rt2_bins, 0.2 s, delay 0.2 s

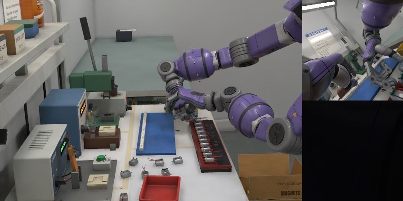R 427 -321 32, -54 10 -84, 14 99 3, 13, tips 17 27 106, 18 66 108, 7 44 73, -10 40 65. L 508 -246 84, 64 -23 -73, -66 32 -68, 10, tips 15 -34 124, 21 -59 126, 4 -59 125, -12 -60 122. Base. Camera 492 1248 570, 6 -96 -28, -100 -5 -3

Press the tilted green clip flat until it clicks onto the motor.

0 129 128 131 128 128 128 223 128 128 128 128 128 128 128 128 128 128 128 128 128 128 128 128 128 128 228 128 128 128 128 128 128 128 128 128 128 128 128 128 128 128
